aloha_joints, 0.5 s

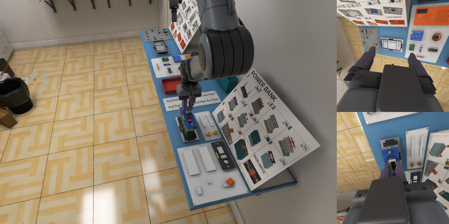R joints -25 54 -54 113 -9 -55 2, 71 -247 953, 1 0 -100, 97 -26 1, 19. L joints -24 29 -12 125 5 -90 -7, 325 329 1114, 20 30 -93, -41 -84 -35, 94. Torso joints 757. Base. Camera -316 -783 1622, 32 60 -73, 88 -48 0
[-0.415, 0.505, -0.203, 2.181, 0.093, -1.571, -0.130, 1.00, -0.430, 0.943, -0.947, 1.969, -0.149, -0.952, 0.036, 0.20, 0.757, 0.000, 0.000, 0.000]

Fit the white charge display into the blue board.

[-0.415, 0.505, -0.203, 2.181, 0.093, -1.571, -0.130, 1.00, -0.425, 0.923, -0.951, 1.942, -0.143, -0.952, 0.031, 0.14, 0.757, 0.000, 0.000, 0.000]
